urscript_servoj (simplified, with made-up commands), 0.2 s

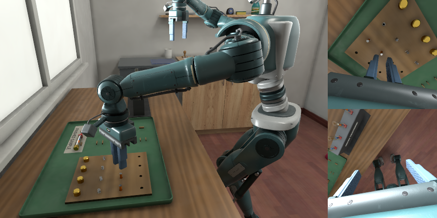R joints 103 10 -68 85 -78 115 -100, 416 -2 331, 0 0 -100, 0 -100 0, 110. L joints 81 111 -96 89 -86 75 -128, 217 656 62, 0 0 -100, 97 -26 0, 20. Torso joints 377. Base. Camera -187 1048 442, 51 -77 -38, -84 -55 0
right: servoj([1.7989, 0.1764, -1.1875, 1.4778, -1.3663, 2.0038, -1.7513])
right: rq_move(0)
left: servoj([1.4074, 1.9427, -1.6778, 1.5546, -1.5005, 1.3135, -2.2335])
left: rq_move(210)
set_torso([0.377])
set_base([0.000, 0.000, 0.0000])

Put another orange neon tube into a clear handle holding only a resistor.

left: servoj([1.3999, 1.9372, -1.6983, 1.5464, -1.4986, 1.2864, -2.2368])
